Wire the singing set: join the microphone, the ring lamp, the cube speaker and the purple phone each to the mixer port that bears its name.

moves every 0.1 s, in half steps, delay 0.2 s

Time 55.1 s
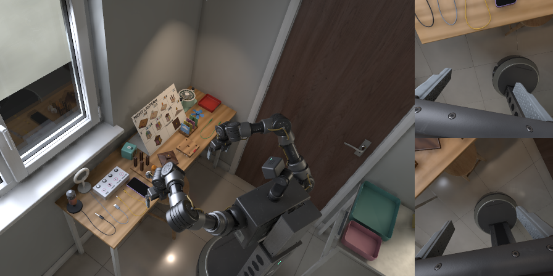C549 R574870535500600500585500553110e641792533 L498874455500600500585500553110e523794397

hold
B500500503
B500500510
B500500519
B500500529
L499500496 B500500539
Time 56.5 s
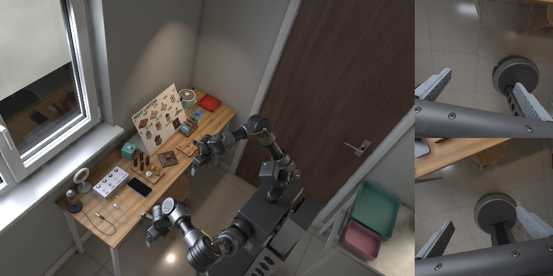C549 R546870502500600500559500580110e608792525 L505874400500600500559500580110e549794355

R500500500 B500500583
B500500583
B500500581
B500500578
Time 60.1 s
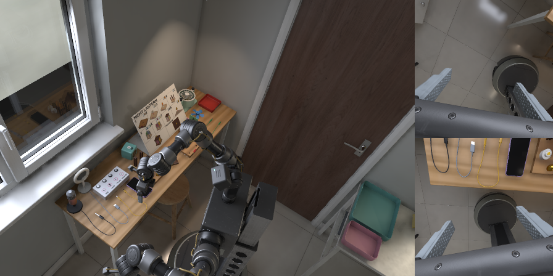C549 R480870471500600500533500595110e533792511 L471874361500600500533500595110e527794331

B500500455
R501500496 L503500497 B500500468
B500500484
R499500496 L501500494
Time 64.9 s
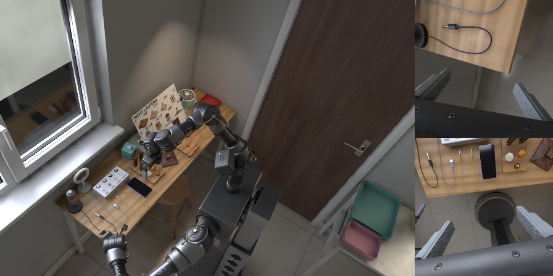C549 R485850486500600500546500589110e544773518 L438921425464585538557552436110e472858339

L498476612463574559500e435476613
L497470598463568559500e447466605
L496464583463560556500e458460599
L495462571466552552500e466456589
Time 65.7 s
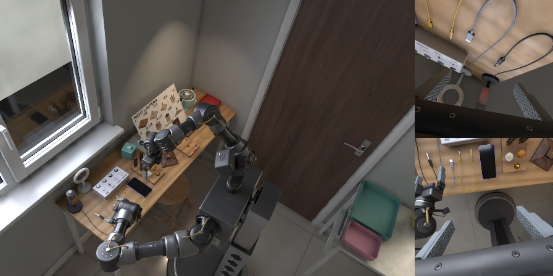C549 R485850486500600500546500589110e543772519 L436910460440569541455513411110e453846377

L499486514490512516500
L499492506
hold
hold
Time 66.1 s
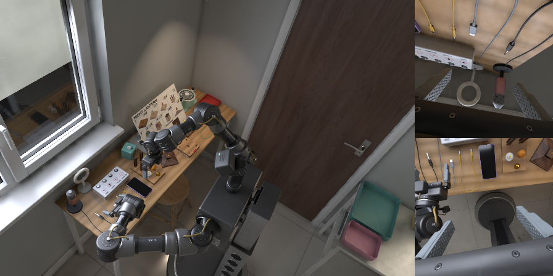C549 R485850486500600500546500589110e544773518 L436907464436564542446500416110e452843382

L495510497500500500487
L487520495500500500473
L478532489500498500500e506526471
L470538487500496500464
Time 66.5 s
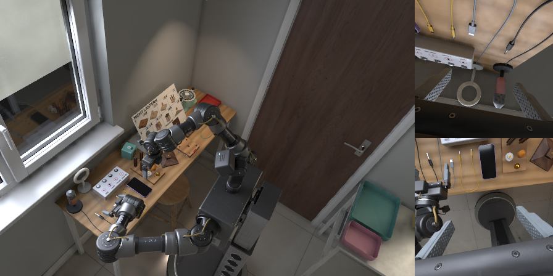C549 R485850486500600500546500589110e544773518 L435908463436564541446500416106e453845380

L468542487500496500500
L468544487500496500479
L468542485
L468542485502496500487
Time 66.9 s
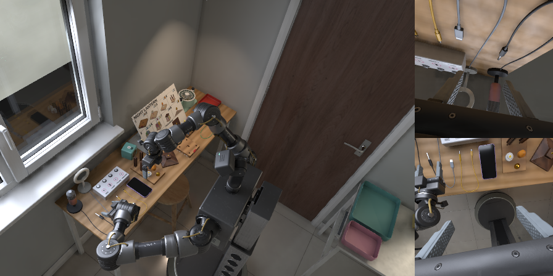C549 R485850486500600500546500589110e544773518 L429917461435565539448500415056e454852374

L470538485
L474534488500498500487
L479526491500498500500
L485520493
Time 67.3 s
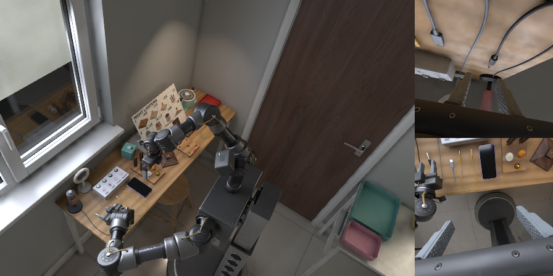C549 R485850486500600500546500589110e544773518 L423925458434564538450500413031e456857370

L493512496
hold
hold
hold
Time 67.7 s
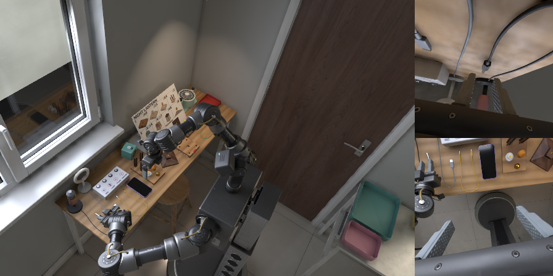C549 R485850486500600500546500589110e544773518 L420927457433564538451500413031e457859369

hold
hold
L502498500
L502498502
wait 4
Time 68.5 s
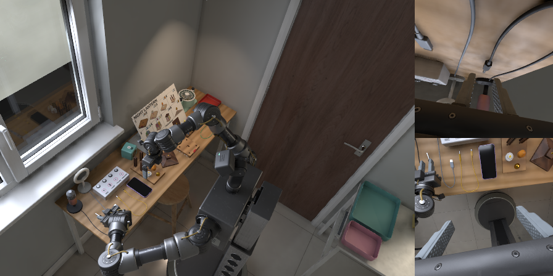C549 R485850486500600500546500589110e544773518 L421927458433564538450500413031e457859369

L500504500
L500508500
L500512498
L500512498
L500512498500498500500
L500512500
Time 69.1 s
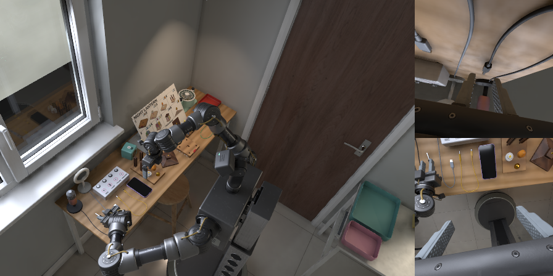C549 R485850486500600500546500589110e544773518 L421929458433564538450500413031e457860369

L500512500
L500510498
L500508498
L500506500
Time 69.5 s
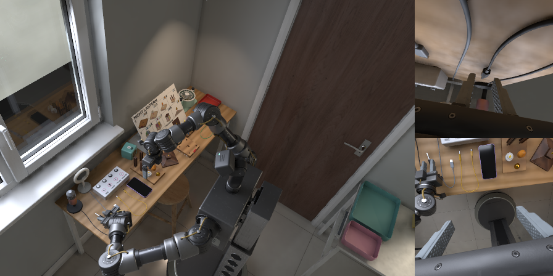C549 R485850486500600500546500589110e544773518 L421931457433564537451500413031e457862369

L500506500
hold
L500504500
L500504500
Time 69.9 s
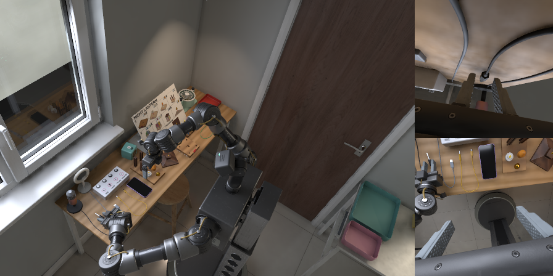C549 R485850486500600500546500589110e544773518 L420933457433564537451500413031e457863369

L502504500
L502504500
L500504500
L500504500
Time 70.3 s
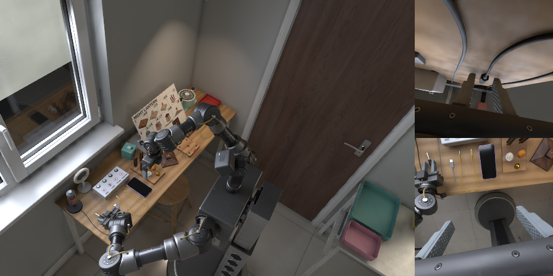C549 R485850486500600500546500589110e544773518 L421934457433564537451500413031e457863369

L500504500
L500500500
hold
hold
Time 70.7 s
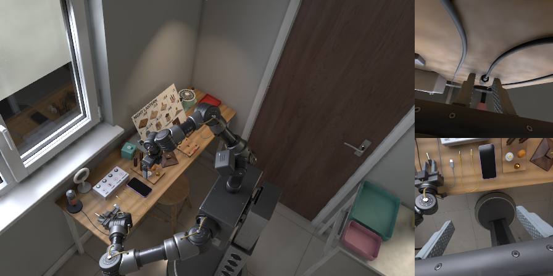C549 R485850486500600500546500589110e544773518 L421934457433564537451500413031e458863369

hold
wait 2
L500500502500500500488
hold
hold
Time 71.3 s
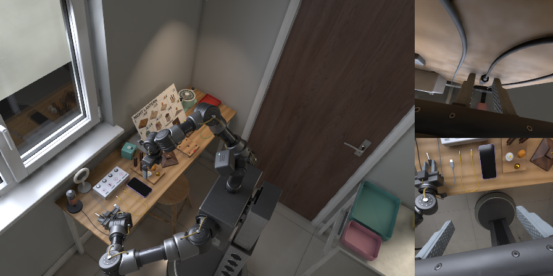C549 R485850486500600500546500589110e544773518 L421934457433564537451500413030e457863369

hold
L500498500500500500491
hold
hold
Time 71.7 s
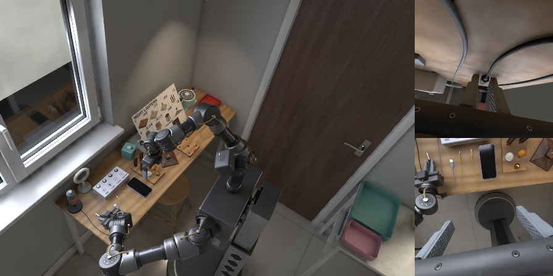C549 R485850486500600500546500589110e544773518 L421934457433564537451500413013e457863369

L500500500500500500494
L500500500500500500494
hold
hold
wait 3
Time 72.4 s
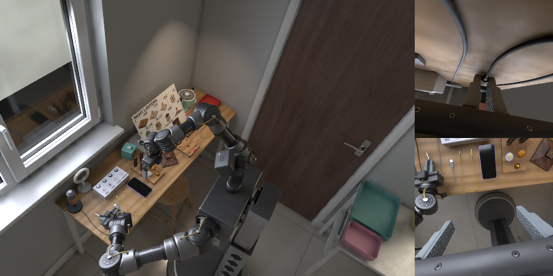C549 R485850486500600500546500589110e544773518 L421934457433564537451500413012e457863369

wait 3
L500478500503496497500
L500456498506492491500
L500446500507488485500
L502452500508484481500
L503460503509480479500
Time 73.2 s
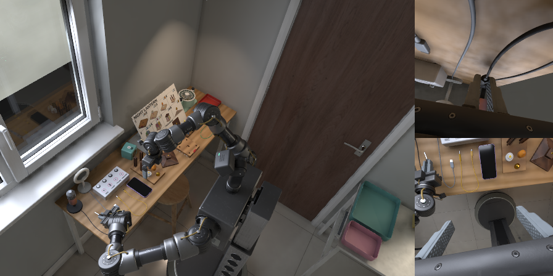C549 R485850486500600500546500589110e544773518 L421927457435566537455506411013e457860369

L503468505511478480500
L505476507511478478486
L504478511511478478500
L505480513511478478500
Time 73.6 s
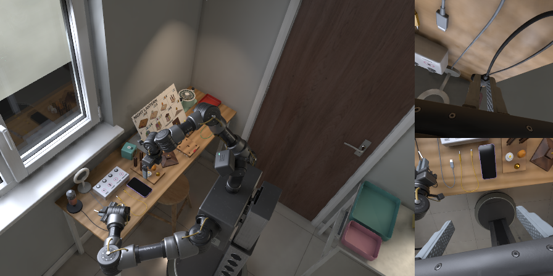C549 R485850486500600500546500589110e544773518 L421920458440573533469518406012e455854373

L506482518511478476500
L506486520513476476500
L504488521513476476500
L504488519513476476500
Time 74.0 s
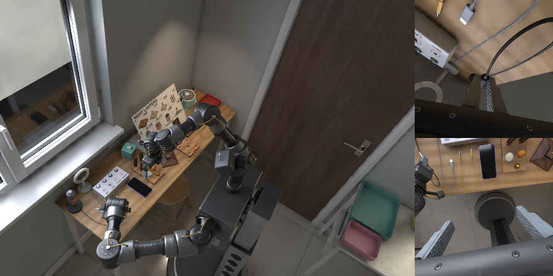C549 R485850486500600500546500589110e544773518 L422917461447579531488529405012e453851379

L504488521514476474500
L506490522514476474500
L506490522514478474500
L504490521514478474500
